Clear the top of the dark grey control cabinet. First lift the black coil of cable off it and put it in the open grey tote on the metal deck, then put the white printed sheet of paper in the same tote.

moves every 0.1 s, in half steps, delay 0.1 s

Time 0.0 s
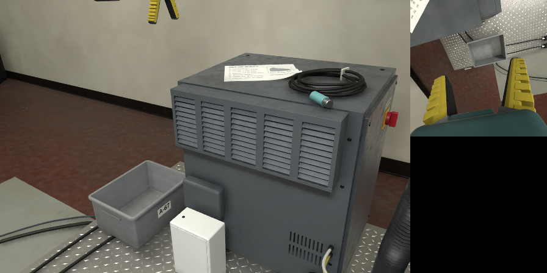C526 R458541571500600500443500418092e428507507

hold
R500504500
R500518500e500518500
R500534500e500534500
R500546500e499542499
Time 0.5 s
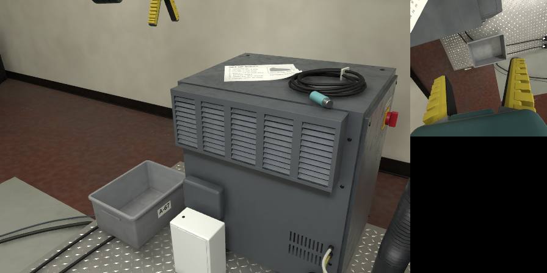C526 R458546571500600500443500418092e428510507

R500548500e500542497
R499544499e499542499
R500540500e500540500
R500540500e500540500
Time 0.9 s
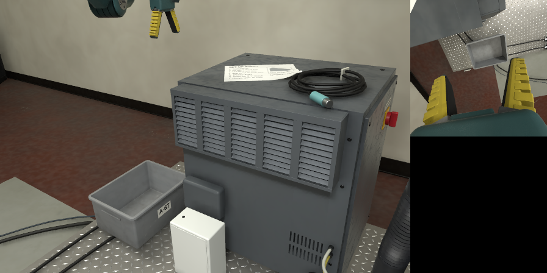C526 R458556571500600500443500418092e428520507

R500540500e500540500
R500536500e501538501
R500524500e502534504
hold
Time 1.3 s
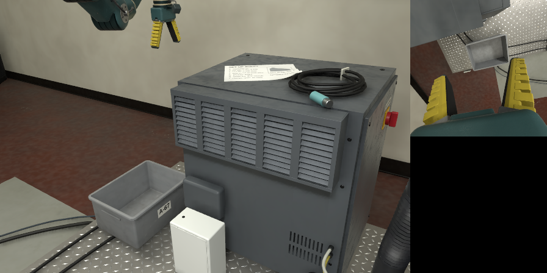C526 R458564571500600500443500418092e428528507

hold
hold
hold
hold
R529502483500504500470
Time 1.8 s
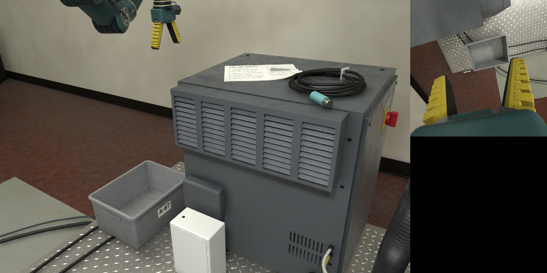C526 R458563571500600500443500418092e428529507

R560502465500510500500
R579504453500512500500
R586504451500514500500
R592508448499514499500
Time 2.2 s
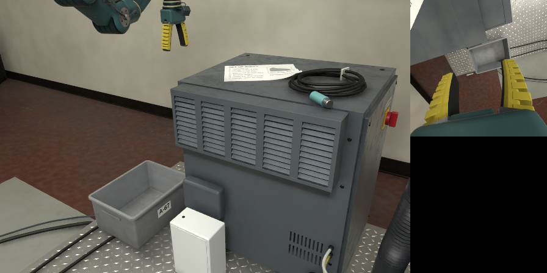C526 R472564564499600500437500422063e429529507

R596510446499514499500
R598508448500514497500
R599508449500514497500
R598512448499514499500
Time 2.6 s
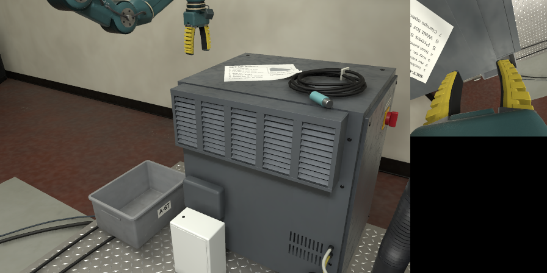C526 R490566553499600501430500429063e433529510

R596512449499516499500
R595510451500516497500
R595506451498514496500
R596502449497514497500
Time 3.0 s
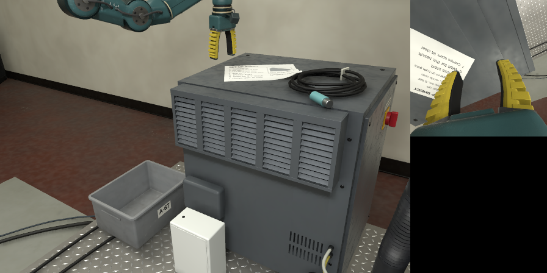C526 R514569541499600501421499438063e448528516

R596500446499514499500
R596502444500514497500
R593504444500514497500
R593508447500514497500
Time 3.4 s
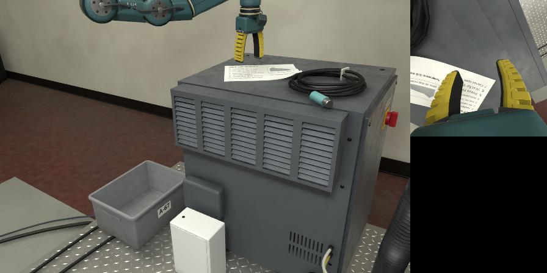C526 R533569530499600500416499446063e461525517

R593510447500514497500
R592510445499514499500
R592510445497514497500
R584508451498514496500
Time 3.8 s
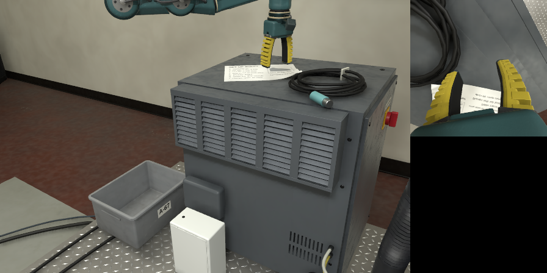C526 R555572517498600500410498457063e484515515

R567508461500512497500
R538504478
R514500494
hold
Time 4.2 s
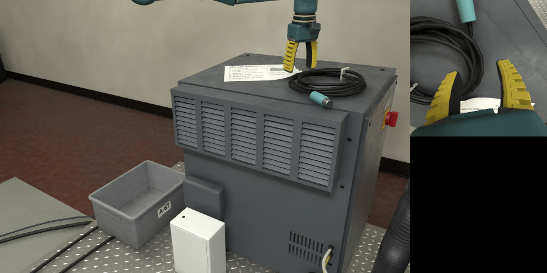C526 R567573510499600500407499463063e493509513

R501500501
R501502501
R501524501
R500546500
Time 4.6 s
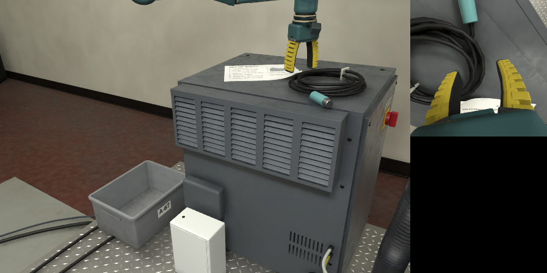C526 R567574510500600500407500462063e493509513

R497556503
R499556504
R502548504
R503536500
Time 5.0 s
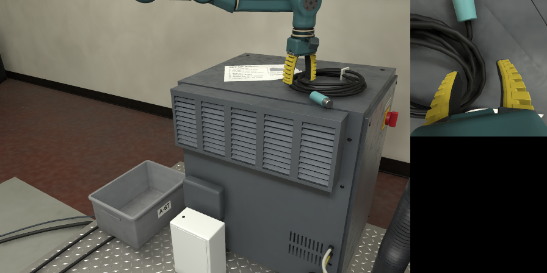C526 R567585510499600500407499462063e494511514

R501520499
Re493520499
R500500500
hold
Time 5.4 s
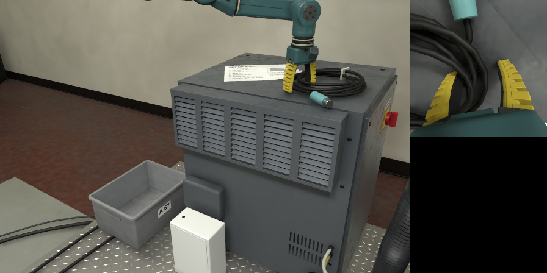C526 R567590510499600500407499462063e495515514

R501498501501500499460
R501500501500500500460
R499502499500500500460
R500500500500500500460
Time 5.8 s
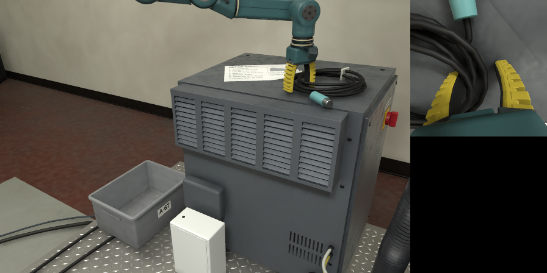C526 R567590510500600500407500463051e495514514

R496502499500500500461
hold
R496500499
R499476499e496504499
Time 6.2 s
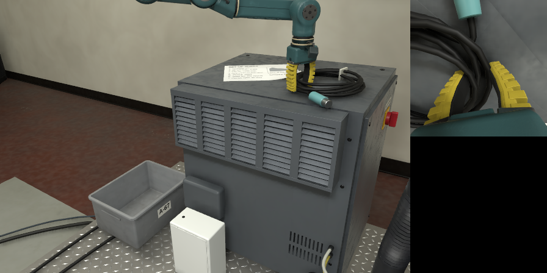C526 R567589510500600500407500463034e494515514

R500448500e493500499
R506414503
R507388504
R507382504
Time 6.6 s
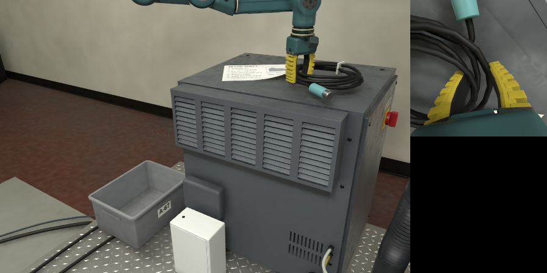C526 R567577510499600500407499463033e493512514

R506386503
R506396500
R507410498
R505446497
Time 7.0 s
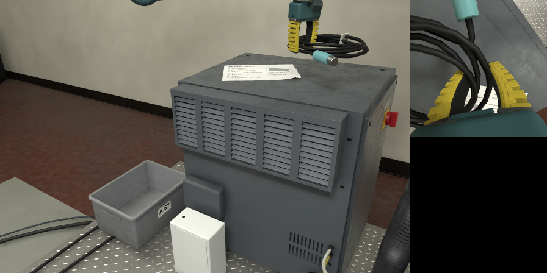C526 R567556511499600500407499462033e493506514

hold
hold
hold
hold
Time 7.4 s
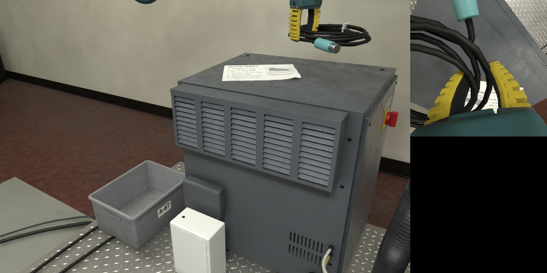C526 R567550510498600500407498463033e494503514

hold
R504494501503500494500
R507494501
hold
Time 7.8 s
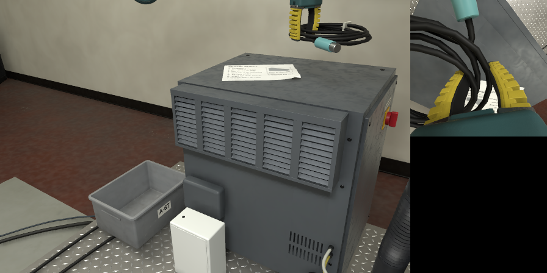C526 R567550510499600500407500462033e494503514

hold
hold
R494496537501490496500
R484496572500478494500
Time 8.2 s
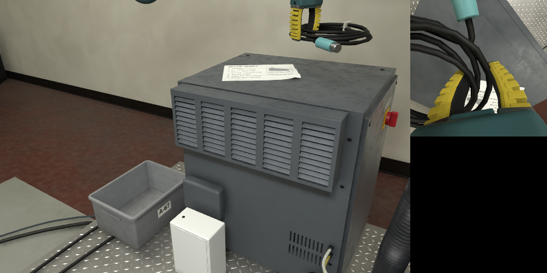C526 R567549513500600500408500460033e493504515

R473498596498470496500
R466498598500468497500
R460496601500466497500
R458494602500466497500
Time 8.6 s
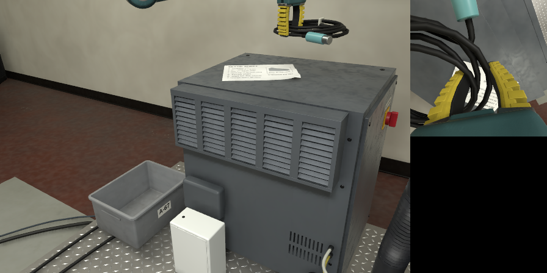C526 R559550535501600498421500438033e487508525

R453496598503466497500
R450498592503468497500
R441498587501468499500
R438496587501466499500
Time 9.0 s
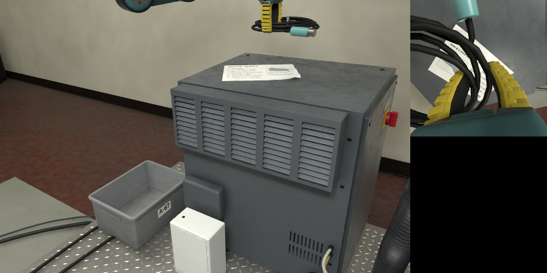C526 R547550555502600498440499420033e478512534

R435496584503464497500
R431496580503464497500
R426496576501466499500
R425498572501466499500
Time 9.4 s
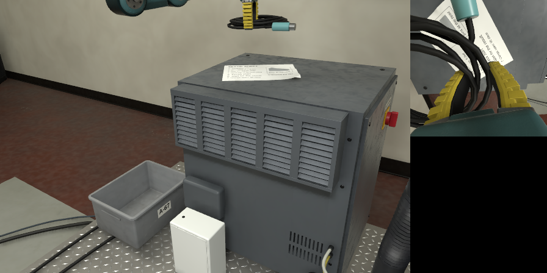C526 R532549573504600497465499406033e468516540

R423498568501464499500
R420496565501464499500
R416496564501466499500
R411496563501466499500
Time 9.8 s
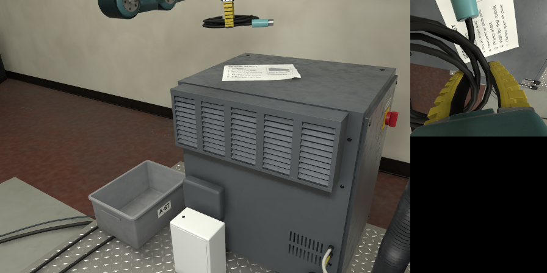C526 R513549588506600497492498400033e457518544

R411500555503464500500
R411506546503464500500
R413512535503466500500
R412518529503466500500
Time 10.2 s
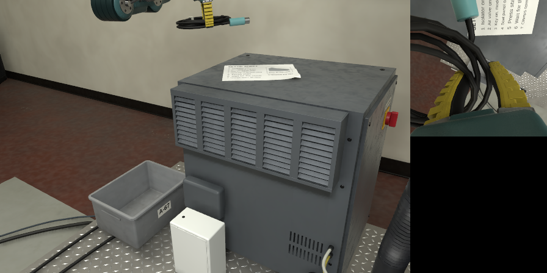C526 R493551598508600498520496402033e446520544

R415524523500464500500
R416534516500464500500
R421542510501466501500
R426550501501466501500
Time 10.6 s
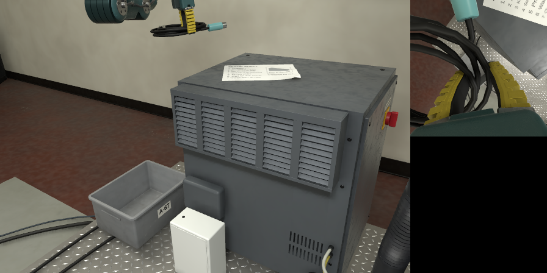C526 R476557602510600499544495410033e439524541

R429558496499464501500
R430564488499464501500
R432568483499466501500
R435570480499466501500
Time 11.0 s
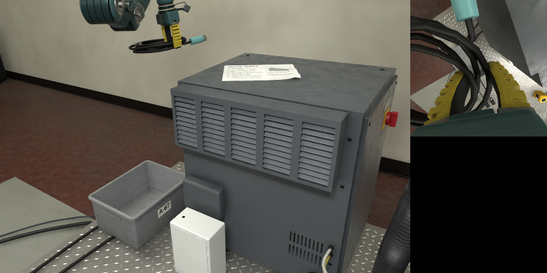C526 R461571600511599499567492426033e432531534

R438574477499464501500
R443578471499464501500
R444580466499464501500
R444578466497466503500
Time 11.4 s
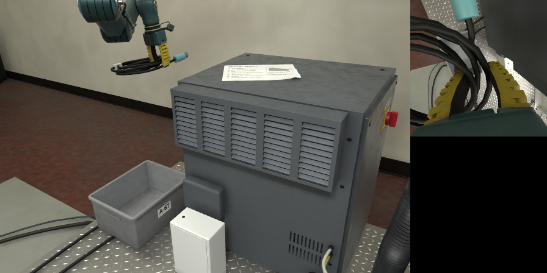C526 R445592593513599499586488451033e426539520

R446576468497466503500
R451576467499464504500
R455576463497464503500
R458576463497466503500
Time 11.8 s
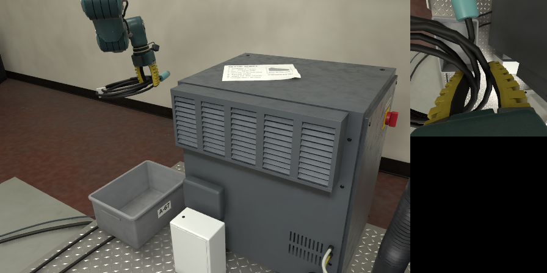C526 R434609585514599499596486477033e426544511

R461572465497470503500
R470560468497474503500
R483532483499484504500
hold
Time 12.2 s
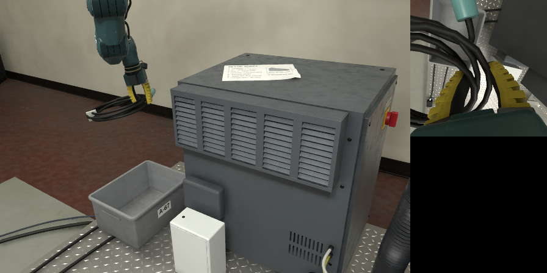C526 R428623578516599500599484497033e426546507

hold
R499496501500502506500
R499498499500500506500
R500496500500500506500
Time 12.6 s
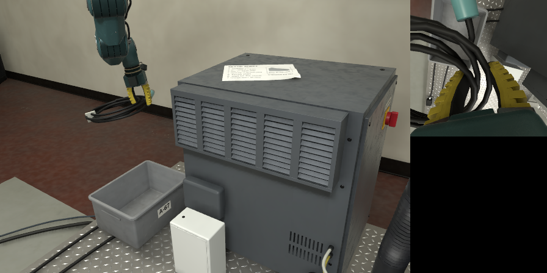C526 R428622578514599500599486496033e426546507

R500496500500500506500
R499498501500500506500
hold
hold
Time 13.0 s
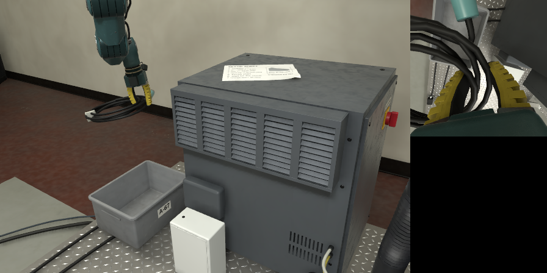C526 R428623578513599500599487496033e426546507

R500500500
R500506500e500510500
R499514501e500520500
R499522501e500526500
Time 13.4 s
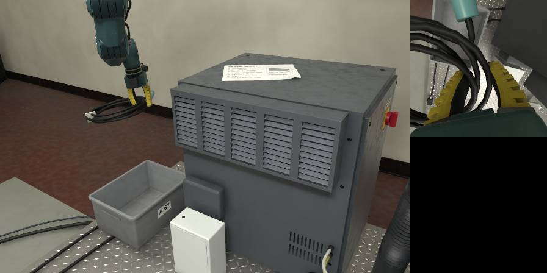C526 R428624578513599500599487496033e426547507

R499528501e500530500
R500534500e500536500
R500540500500500506500e500540500
R499546501e500542500
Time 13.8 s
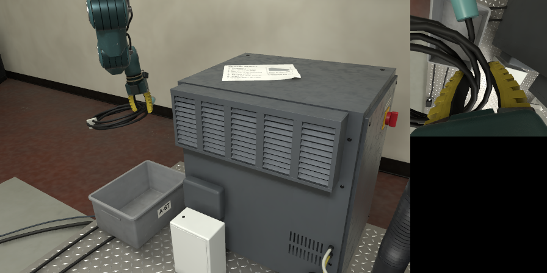C526 R428633578512599500599488496033e426556507

R499546501e499542501
R499540501e500542500
R499536501e501542499
R499538501e500542500
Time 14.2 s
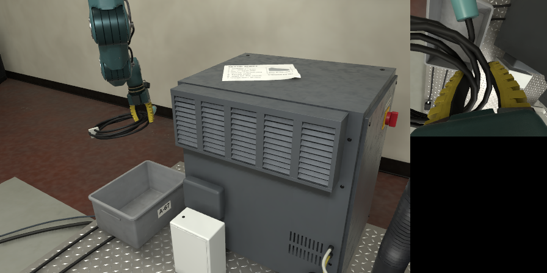C526 R428644578512599500599488496033e426566507

R499540501e500540500
R499536501e500540500
R499534501e501540499
R500538500e500540500
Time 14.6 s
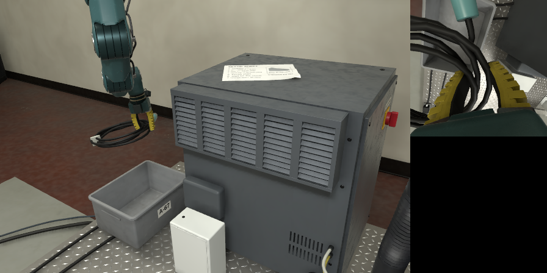C526 R428653579512599500599488496033e426575507

R500538500e500540500
R499538501e500540500
R499536501e500540500
R499536501e501540499
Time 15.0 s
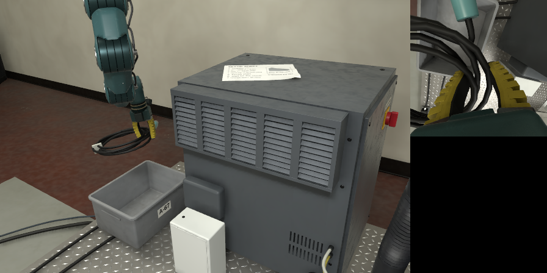C526 R428662579512599500599488496033e426584507

R500538500e500540500
R500536500e500538500
R499534501e500538500
R499534501e500538500
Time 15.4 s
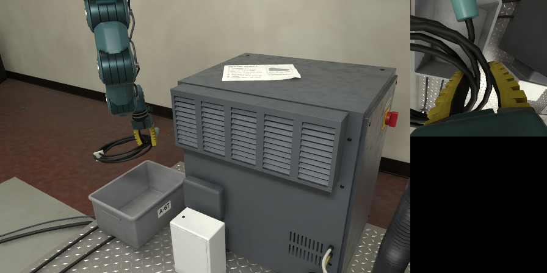C526 R428671579512599500599488496033e426593507

R497534500e500538500
R500534500e501538499
R500536500e500538500
R500536500e500538500
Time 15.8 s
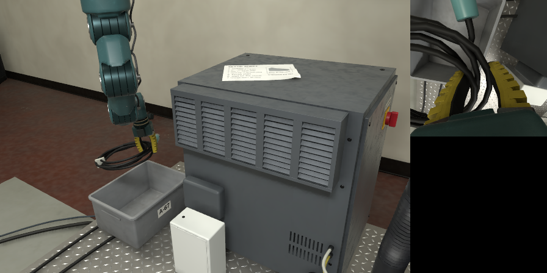C526 R428680578512599500599488496033e426602507

R499536501e500538500
R499534501e500538500
R499534501e500538500
R499534501e500538500
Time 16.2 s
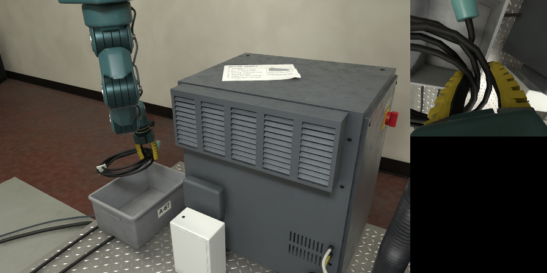C526 R428687579512599500599488496033e426608507

R499536499e500538500
R500534500e500536500
R500534500e500536500
R499532501e500536500
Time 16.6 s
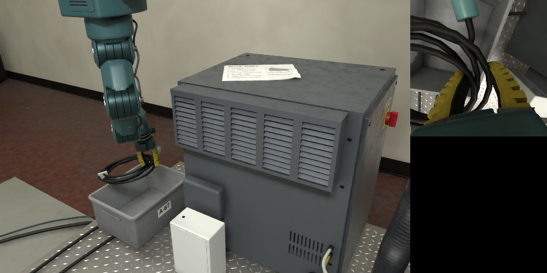C526 R428697578512599500599488496033e426619507

R499532501e500536500
R499534501e500536500
R500532500e500536500
R500528500e501534499
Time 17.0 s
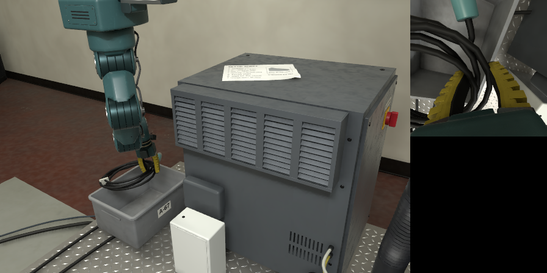C526 R428705578512599500599488496033e426627507

R499522501e500532497
R499514501e501524499
R499506501e500512500
hold
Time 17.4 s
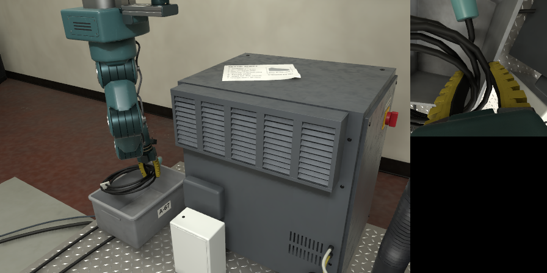C526 R428709579512599500599488496033e426632507

hold
R502526504500498500500
R502558507501496496500
R497582506501496493500
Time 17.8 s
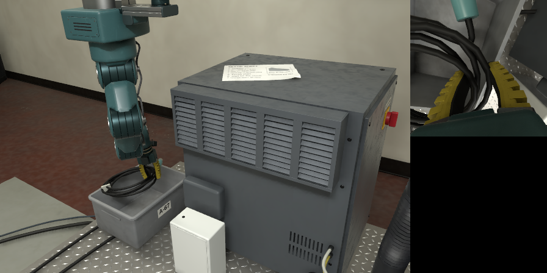C526 R429715579515599500599485497033e425634509

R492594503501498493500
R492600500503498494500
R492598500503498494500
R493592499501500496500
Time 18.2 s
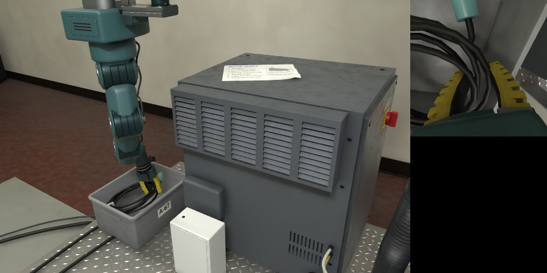C526 R427737580524597500597476498033e421638519

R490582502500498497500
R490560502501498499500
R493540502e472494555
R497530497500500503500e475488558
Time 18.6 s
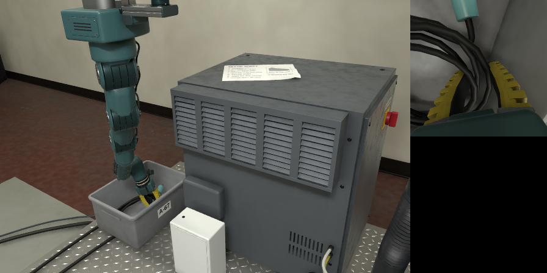C526 R426751580529596501596471498033e414637534

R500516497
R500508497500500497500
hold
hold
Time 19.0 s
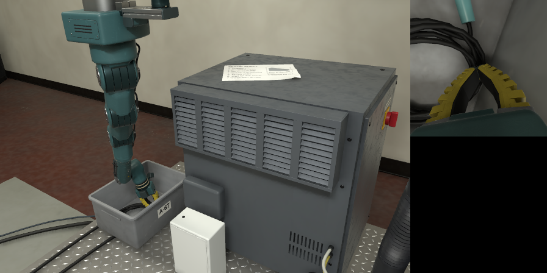C526 R426754579530596501596470498000e411636539

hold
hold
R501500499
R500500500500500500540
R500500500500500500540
